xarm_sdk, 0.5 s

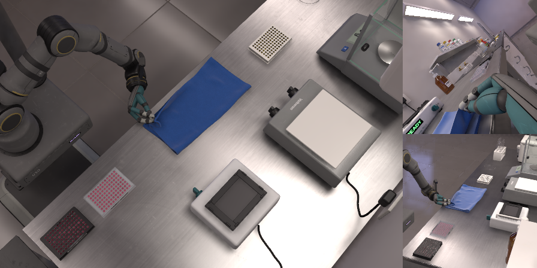R 330 303 929, 100 1 3, 1 -100 -1, 0, tips 12 42 104, 18 38 104, 3 45 106. Camera 862 -77 2295, -26 30 -92, 74 67 1
arm.set_servo_cartesian([330.1, 303.4, 928.7, -8.9, -88.1, -170.7])
arm.set_gripper_position(0)
arm.move_thumb(11.7, 41.6, 103.8)
arm.move_index(18.1, 37.7, 103.9)
arm.move_middle(3.0, 44.6, 106.4)

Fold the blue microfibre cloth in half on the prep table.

arm.set_gripper_position(356)
arm.move_thumb(12.9, 15.4, 104.2)
arm.move_index(17.4, 62.4, 105.2)
arm.move_middle(3.8, 62.7, 105.5)
